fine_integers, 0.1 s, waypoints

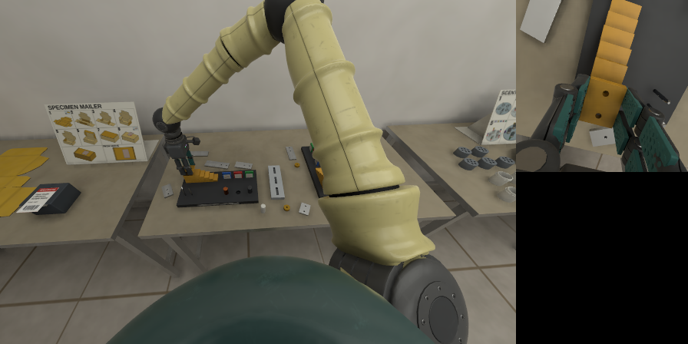R 739 -11 107, 0 0 -100, -91 42 0, 40. Base. Head -28 47. Camera 121 -38 653, 60 -32 -73, -47 -88 0
73857,-1124,10741,-16990,26425,-17,3954,0,0,0,-4882,8241

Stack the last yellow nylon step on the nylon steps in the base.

73857,-1124,9341,-17118,26403,35,2770,-3,2,1,-4714,8202
